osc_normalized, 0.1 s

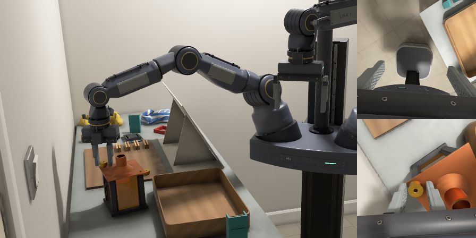R 520 -602 147, 0 0 -100, -29 96 0, 33. L 446 2 354, 0 0 -100, 0 -100 0, 110. Base. Camera 1642 215 700, -86 -41 -30, -42 91 -6

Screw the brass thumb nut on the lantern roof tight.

[-0.003, -0.005, 0.000, 0.002, -0.001, 0.355, 0.40, 0.000, 0.000, 0.000, 0.000, 0.000, 0.000, -1.00, 0.000, 0.000, 0.000]
